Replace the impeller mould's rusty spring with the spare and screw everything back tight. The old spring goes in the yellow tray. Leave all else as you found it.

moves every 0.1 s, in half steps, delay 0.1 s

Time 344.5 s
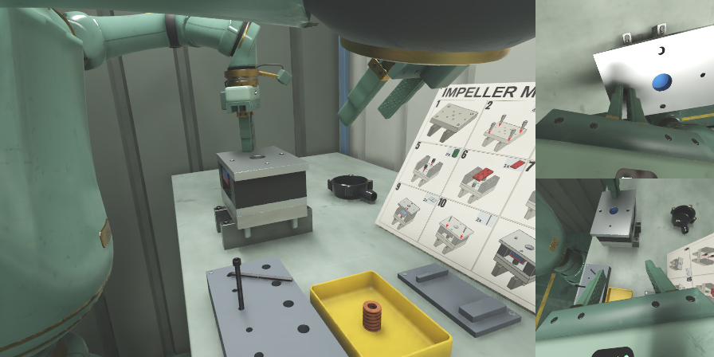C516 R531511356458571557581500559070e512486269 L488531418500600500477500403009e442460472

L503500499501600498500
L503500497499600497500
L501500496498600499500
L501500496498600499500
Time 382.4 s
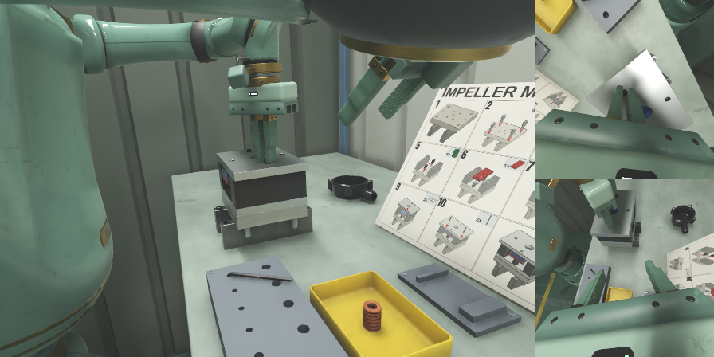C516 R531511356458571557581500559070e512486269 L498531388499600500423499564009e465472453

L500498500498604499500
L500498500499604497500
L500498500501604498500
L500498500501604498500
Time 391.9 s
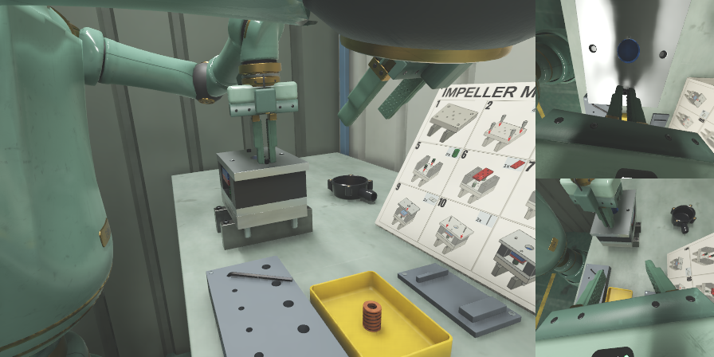C516 R531511356458571557581500559070e512486269 L498531388500600500600500508009e464495449

L500500500498546499500
hold
hold
hold
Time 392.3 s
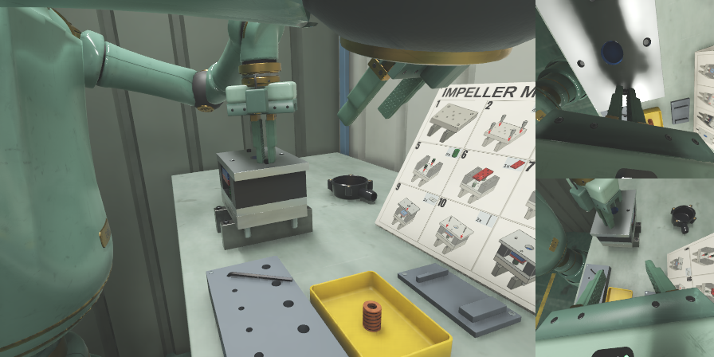C516 R531511356458571557581500559070e512486269 L498531389500600500598500479009e463499448

L500500500502500501515
L500500500502500501507
hold
hold
hold
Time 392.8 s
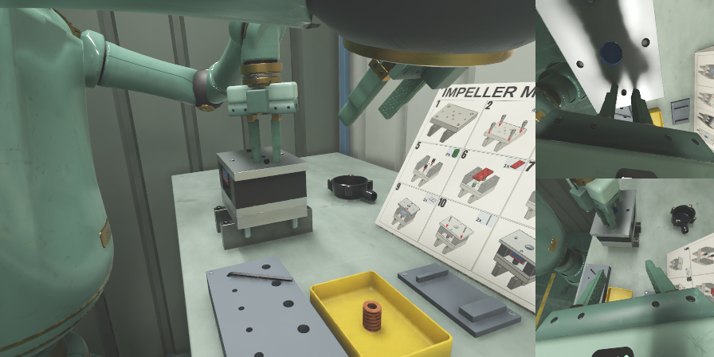C516 R532511356458571557581501559070e512486269 L498531389500600500598500479024e464499448

hold
hold
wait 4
L498500499500496500500
L498500499500478500500
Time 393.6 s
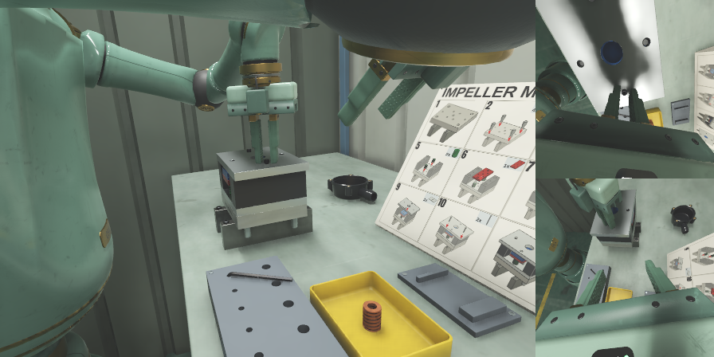C516 R531511356458571557581501559070e512486268 L498531389500600500598500479016e464499448

L498498499500454500500
L500498500500428500500
L500498500501406498500e501472511
L498498499501398498500
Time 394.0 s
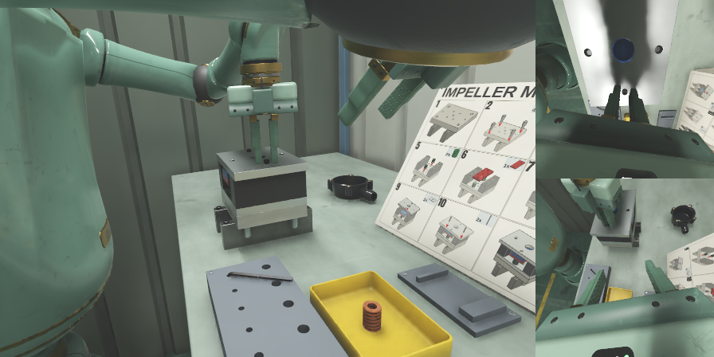C516 R531511356458571557581501559070e512486268 L498531388499600500599501513016e464495449

L497498501498396499500
L499500502498396499500
L500500500500396500500
L498498499500396500500
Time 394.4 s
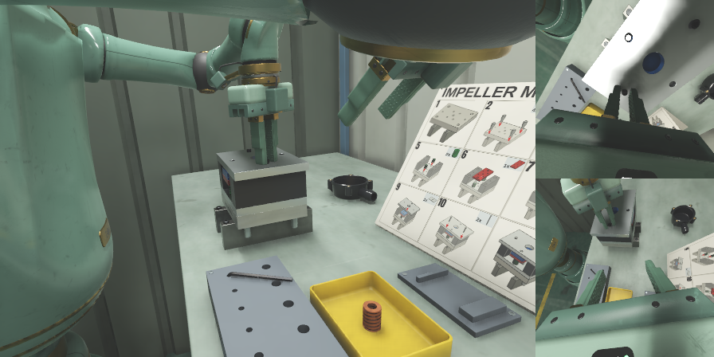C516 R531511356458571557581501559070e512486269 L498532388500600500553500585016e465486452

L498498499500396500500e503470505
L498498499500398500500
L500498500500398500500
L500496500500396500500
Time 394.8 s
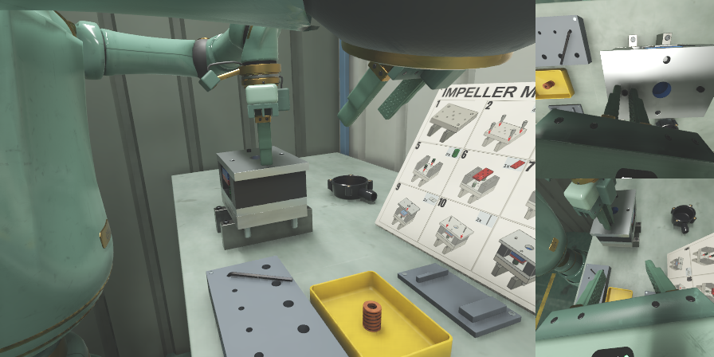C516 R531511356458571557581501559070e512487268 L498532388500600500486500599016e465480453

L498498499500396500500
L498498499500396500500
L498498499500396500500
L500498500500396500500
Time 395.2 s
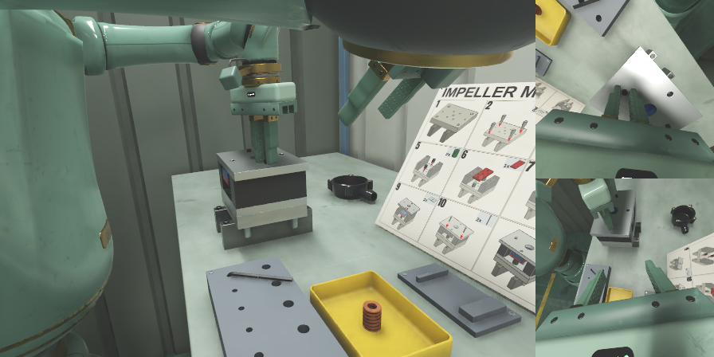C516 R531511356458571557581501559070e512487268 L498531388500600500420500559016e465472453

L500498500500396500500e499472497
L500498500500396500500
L500500500500398500500
L498500499500398500500
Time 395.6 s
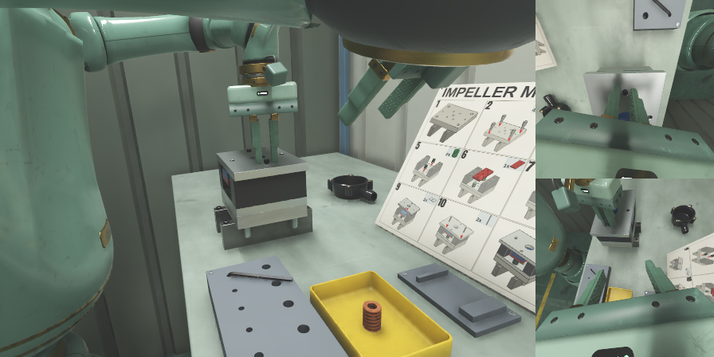C516 R531511356458571557581500559070e512486268 L498531388500600500401500484016e465465452

L498498499500396500500
L498498499500396500500
L500498500500396500500
L500498500500396500500
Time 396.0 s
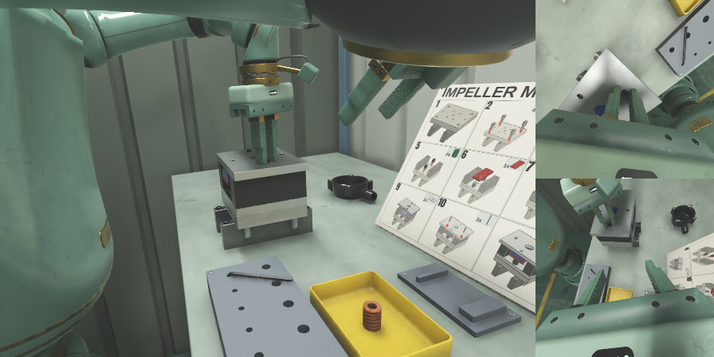C516 R531511356458571557581501559070e512486269 L498531388500600500442500419016e465457449

L498498499500396500500
L498498499500398500500
L498498499500398500500
L498498499500396500500
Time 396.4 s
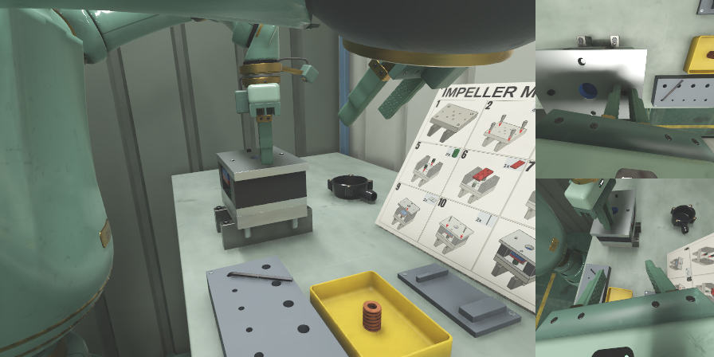C516 R531511356458571557581501559070e512486269 L498531388500600500517500401016e464448446

L498498499501400498500
L498498499501418498500
L497498501498442499500
L499500502498470499500
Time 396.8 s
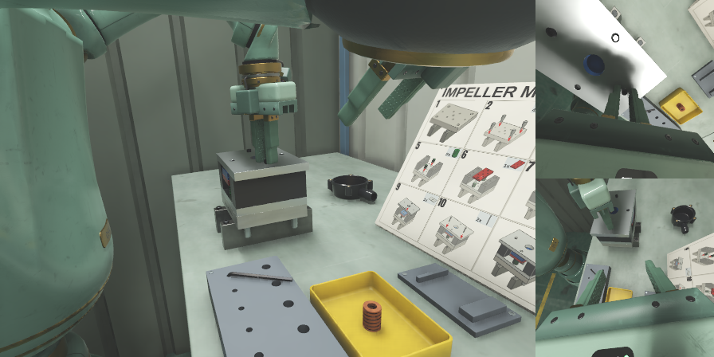C516 R531511356458571557581501559070e512486269 L498531388500600501578500438016e463440441

hold
hold
L499498497500500500500
hold
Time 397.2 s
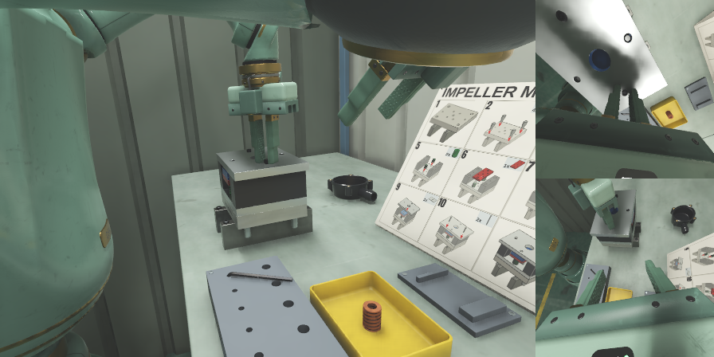C516 R531511356458571557581501559070e512486269 L498531389500600500586500449016e463439440

L500498500500500500484
hold
hold
hold
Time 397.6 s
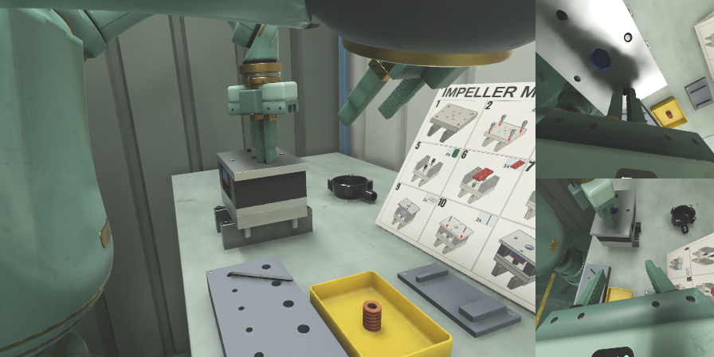C516 R531511356458571557581501559070e512486269 L498531389500600500586500449009e463439440

L498500499500504500500
L498500499500522500500
L498500499500546500500
L498500499500574500500
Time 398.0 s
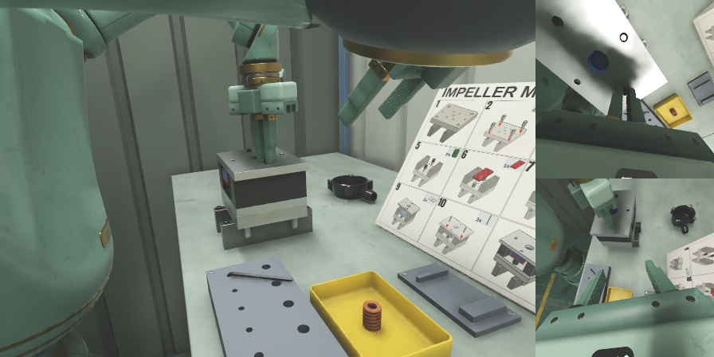C516 R532511356458571557581501559070e512486268 L498531389500600500579500439009e463440441

L500498500500594500500
L500498500500602500500
L499500502500604500500
L499500502500602500500
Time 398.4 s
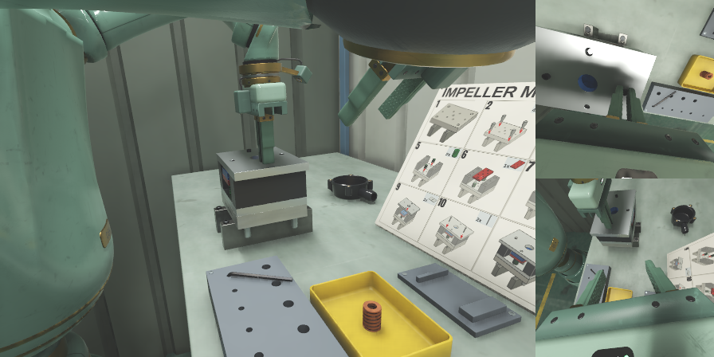C516 R531511356458571557581500559070e512486268 L498531389500600500521500402009e464447445

L499500502500602500500
L499500502500604500500
L499500502500604500500
L499500502500604500500
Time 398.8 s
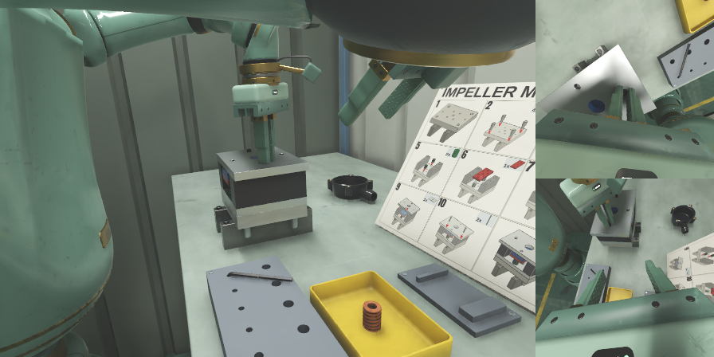C516 R531511356458571557581500559070e512486268 L498531388500600500437500422009e465458450

L501500503500604500500
L501500503500604500500
L501498503501604498500
L501500503501602498500
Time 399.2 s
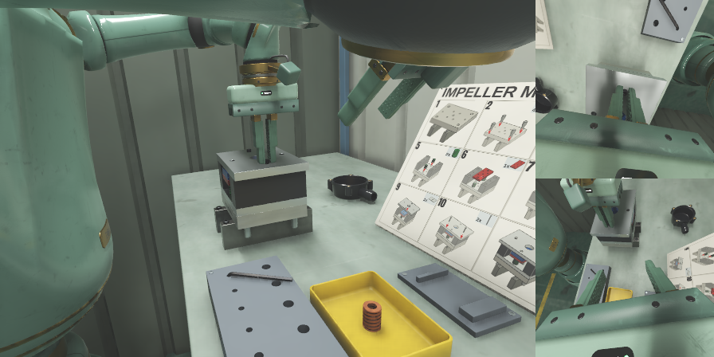C516 R531511356458571557581500559070e512486268 L498531388499600500402499481009e465464452

L501500503501602498500
L501500503500604500500
L502500501500604500500
L502500501501604498500
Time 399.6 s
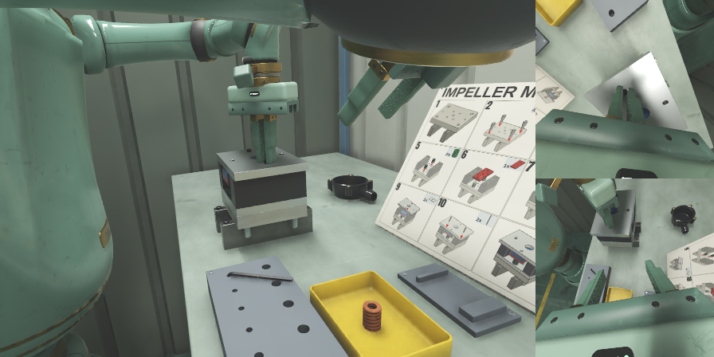C516 R531511356458571557581500559070e512486268 L498531388499600500418499557009e465471453

L502500501499604497500
L502500501499604497500e497542501
L502500501501604498500
L501500503501604498500
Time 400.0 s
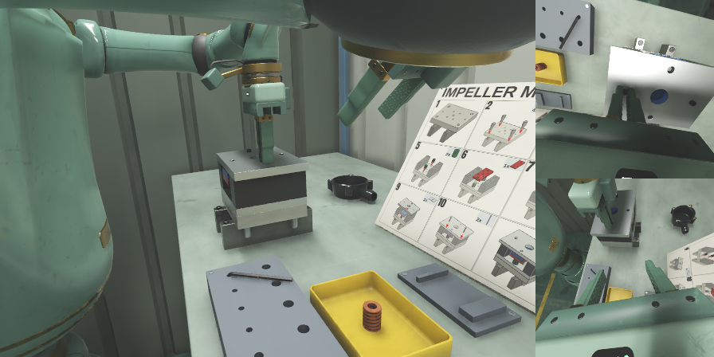C516 R531511356458571557581500559070e512486269 L498531388500600500483500598009e465479453

L501500503500602500500
L500500500500604500500
L500500500501604498500e499542491
L500500500501604498500
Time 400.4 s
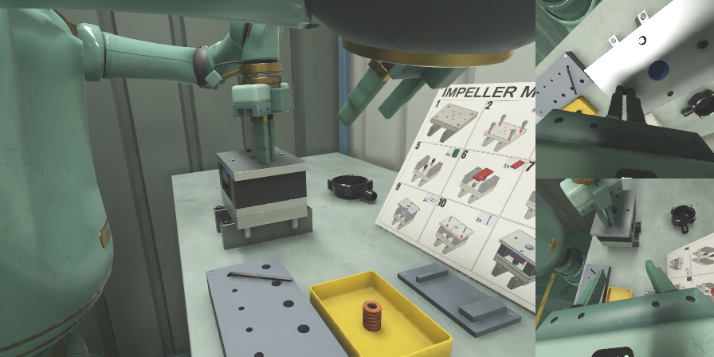C516 R531511356458571557581500559070e512486268 L498531388499600500558500581009e465486452

L500500500500604500500
L500500500500604500500
L500500500498600499500
L500500500498582499500
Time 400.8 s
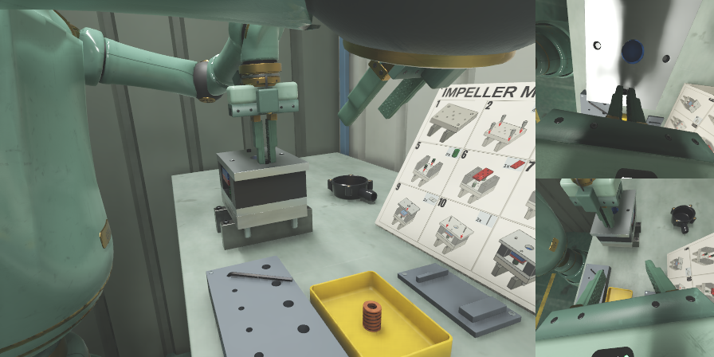C516 R531511356458571557581500559070e512487268 L498531389500600500599500516009e464494450

L500500500500558500500e497526491
L500500500501532498500
hold
hold
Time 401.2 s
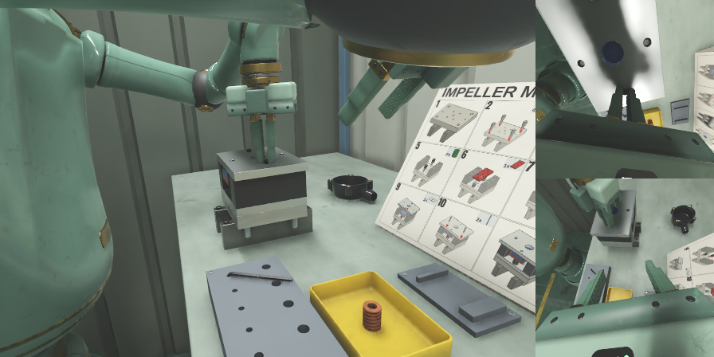C516 R531511356458571557581500559070e512486268 L498531389500600500598500479009e463499448

hold
L500500500500498500514
L500500500500498500507
L498500499
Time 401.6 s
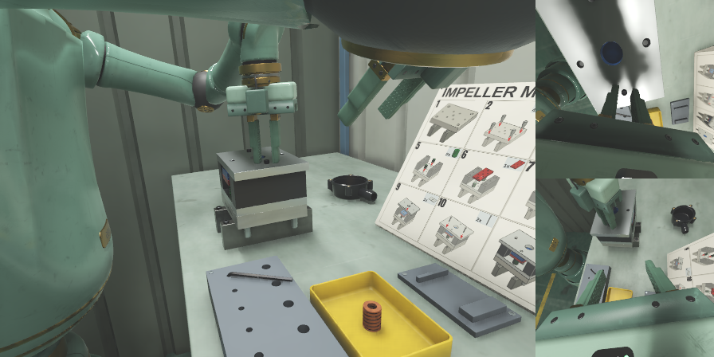C516 R531511356458571557581501559070e512486269 L498531389500600500598500480021e463500448

hold
hold
hold
hold
L498500499500498500500
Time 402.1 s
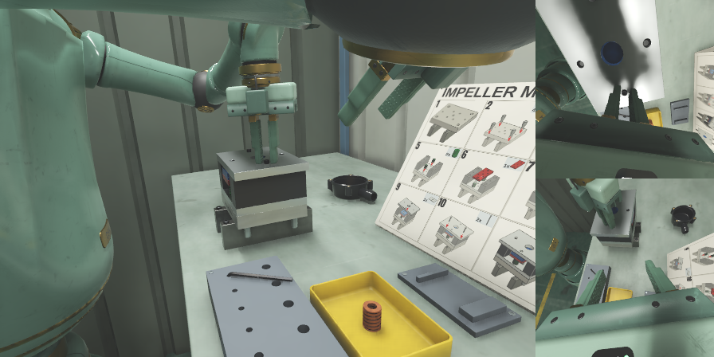C516 R531511356458571557581501559070e512486269 L498532389500600500598500480016e463500448

L498498499500478500500
L498498499500454500500
L500498500500428500500
L500498500500408500500
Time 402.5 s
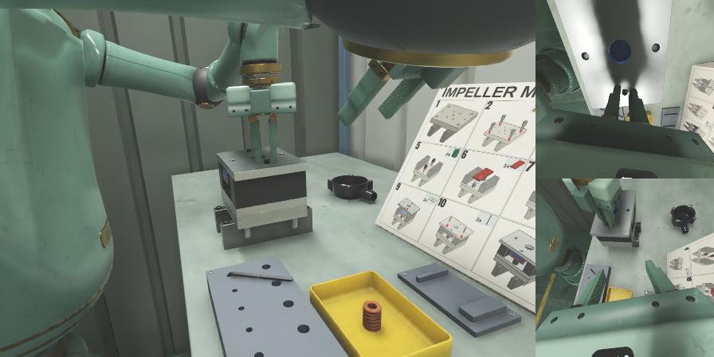C516 R531511356458571557581501559070e512486269 L498531389500600500599500513016e464496449

L500500500500398500500
L498500499500396500500e501468509
L498498499500396500500
L498498499500396500500
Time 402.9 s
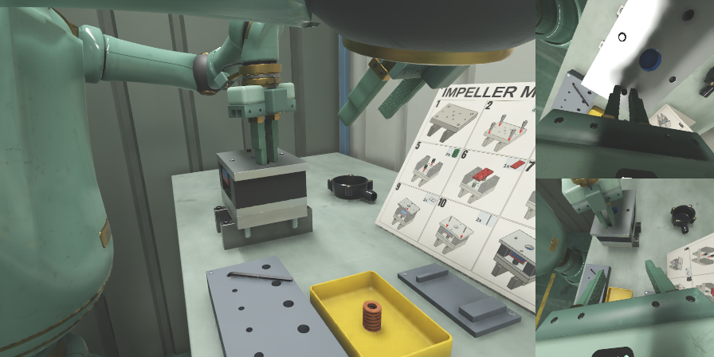C516 R531511356458571557581500559070e512486268 L498532388500600500568500573016e464490451

L499498502500396500500
L500498500498396499500
L500498500498396499500e501472504
L498498499500398500500
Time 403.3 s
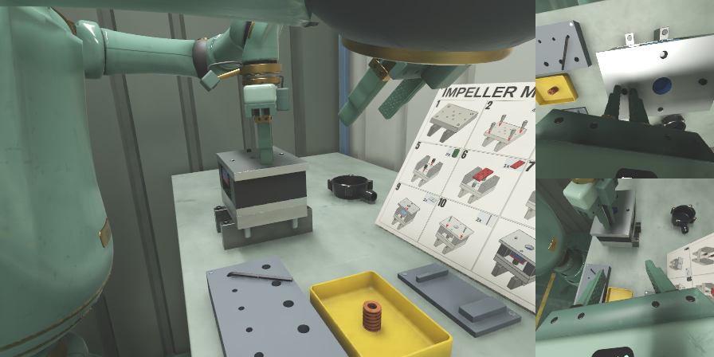C516 R531511356458571557581501559070e512486269 L498532388500600500496500600016e465481453

L498498499500398500500
L498498499500396500500
L498498499500396500500
L498498499500396500500
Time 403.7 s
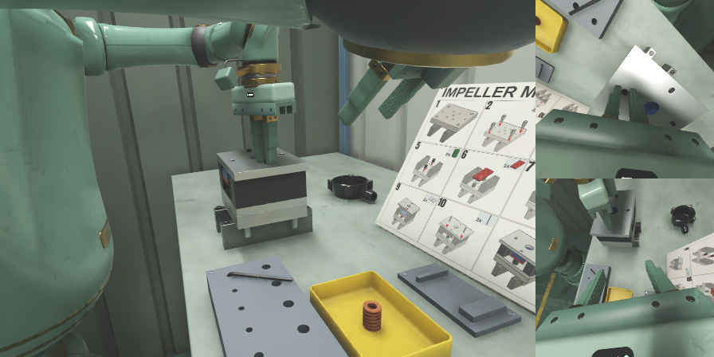C516 R531511356458571557581500559070e512486269 L498532388500600500426500567016e465474453

L500500500500396500500
L500498500500398500500
L498498499500396500500
L498498499500396500500
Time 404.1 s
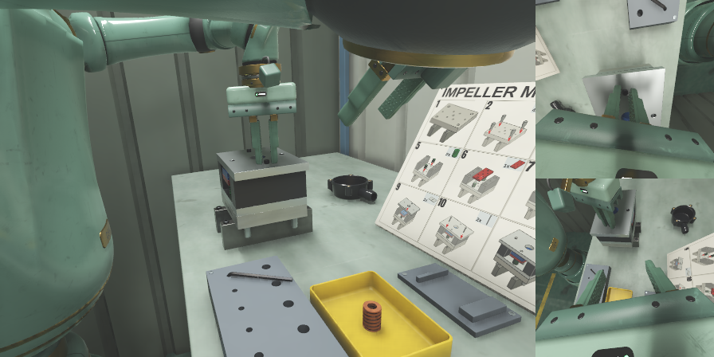C516 R531511356458571557581501559070e512486269 L498532388500600500400500494016e465466452

L500498500500396500500
L500498500498398499500e497472495
L498498499498398499500
L497498501499396502500
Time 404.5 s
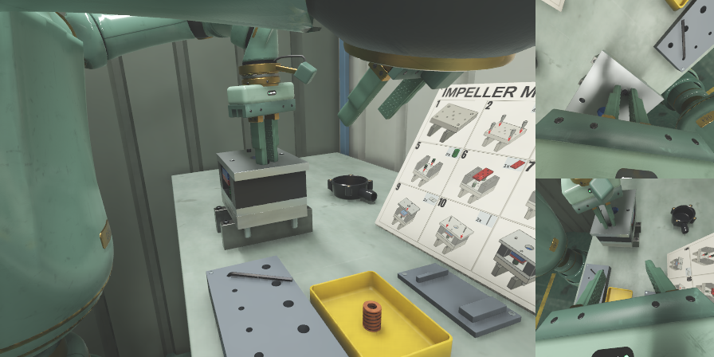C516 R531511356458571557581501559070e512487269 L498532388500600500434500425016e465458450

L497498501499396502500
L498500499500396500500
L498500499500396500500
L500498500500396500500
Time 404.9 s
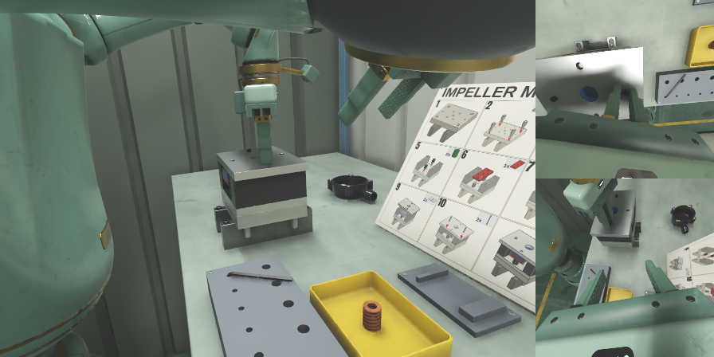C516 R531511356458571557581500559070e512487268 L498532389500600500507500400016e464451447

L500498500500396500500
L498498499500400500500
L498498499500420500500
L498498499500442500500
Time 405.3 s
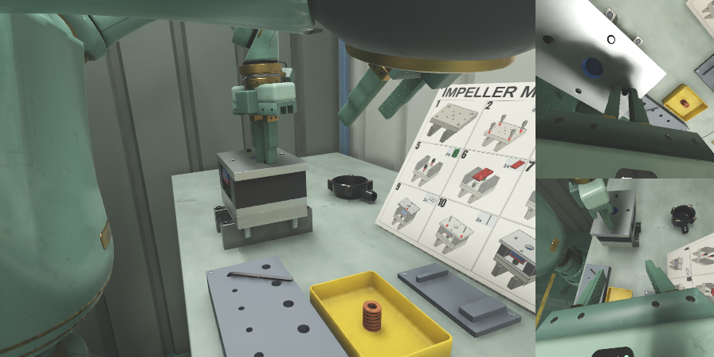C516 R531511356458571557581501559070e512487268 L498531389500600500578500437016e463441441

L500500500500468500500
hold
hold
hold
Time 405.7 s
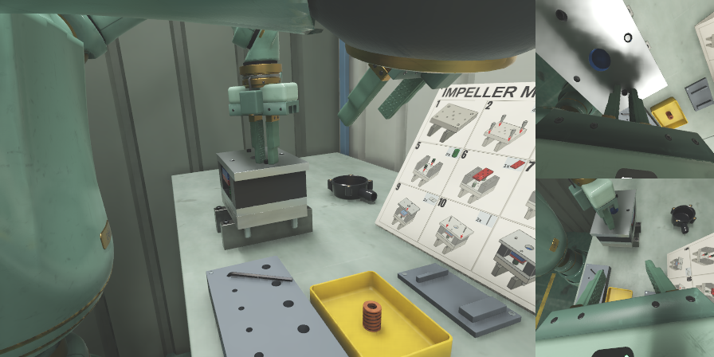C516 R531511356458571557581501559070e512487268 L498532389500600500586500449016e463439440

L498498499500502500485
hold
L498498499500500500500
hold
L498498499500512500500
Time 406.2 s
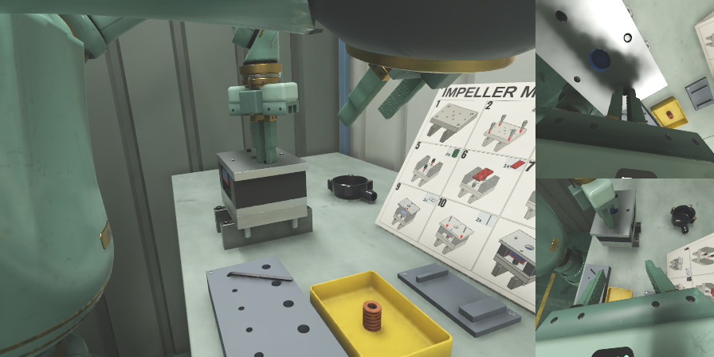C516 R531511356458571557581501559070e512487268 L498532389500600500586500449009e463439440

L500498500500532500500
L498498499500558500500
L498498499500582500500
L498498499498596499500
